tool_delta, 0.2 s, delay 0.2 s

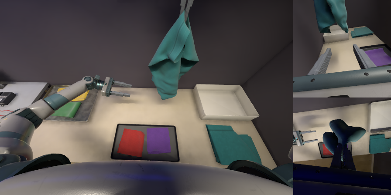R 133 147 456, 0 100 0, 96 0 -29, 5. L -119 566 445, 97 25 -4, -4 0 -100, 70. Base. Camera 848, 0 83 56, 100 0 0

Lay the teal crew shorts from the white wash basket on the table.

R500498506500500517495 L521500490504502500497 B500500500
